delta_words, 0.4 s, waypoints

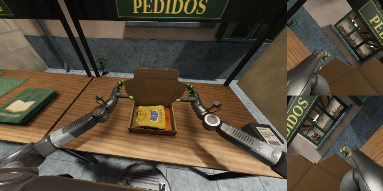R 230 406 428, -80 -1 60, 60 0 80, 96, tips 15 -36 107, 21 129 107, 4 130 108, -13 131 105, -31 125 84. L -93 407 455, 89 0 45, 45 0 -89, 96, tips 15 36 106, 21 -130 107, 4 -130 108, -13 -131 104, -31 -125 84. Base. Camera 1462, 0 72 70, 100 0 0

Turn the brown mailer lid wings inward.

R left 22 away 4 cw 8t500500501i500500500m500500500r500500500l500500500 L right 22 ccw 8t500500500i500500500m500500500r500500500l499500500 B500500500
